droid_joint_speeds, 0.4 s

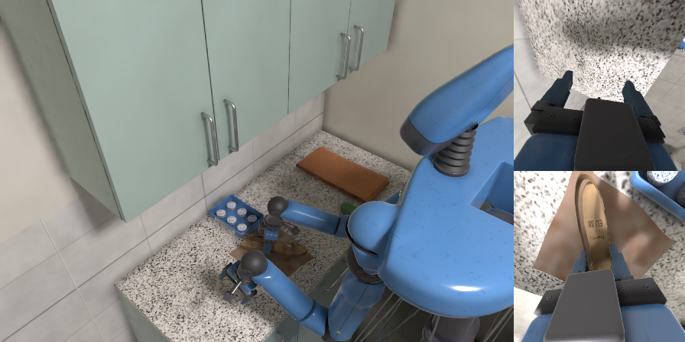R joints -29 26 78 2 -92 -9, 560 55 948, 15 12 -98, 61 -79 0, 40. L joints 20 2 132 7 -111 -106, 457 324 1067, 40 2 -92, -92 0 -40, 94. Torso joints 776. Camera -166 847 2271, 52 -54 -66, -74 -68 -3

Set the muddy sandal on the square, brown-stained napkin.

[0.00, 0.00, -0.07, 0.00, 0.07, 0.00, 0.68, 0.00, 0.00, -0.01, 0.00, 0.00, 0.00, 0.00, 0.000]
